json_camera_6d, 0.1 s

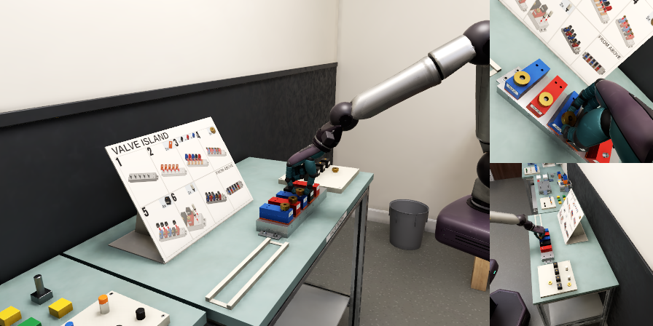R 158 77 1057, 4 97 26, -94 -5 34, 9, tips 13 31 124, 15 65 125, 7 45 63, -10 43 56, -22 41 51. Base. Camera 472, -3 -96 -29
{"arm": {"position": [0.158, 0.077, 1.057], "rotation": [-0.339, 0.255, -0.906, -0.940, -0.046, 0.339], "gripper": 0.009, "thumb": [0.013, 0.031, 0.124], "index": [0.015, 0.065, 0.125], "middle": [0.007, 0.045, 0.063], "ring": [-0.010, 0.043, 0.056], "little": [-0.022, 0.041, 0.051]}, "base": [0.000, 0.000, 0.000]}

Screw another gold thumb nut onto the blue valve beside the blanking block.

{"arm": {"position": [0.157, 0.075, 1.056], "rotation": [-0.499, 0.245, -0.831, -0.866, -0.100, 0.490], "gripper": 0.007, "thumb": [0.013, 0.031, 0.124], "index": [0.015, 0.066, 0.125], "middle": [0.007, 0.045, 0.062], "ring": [-0.010, 0.043, 0.055], "little": [-0.021, 0.041, 0.051]}, "base": [0.000, 0.000, 0.000]}
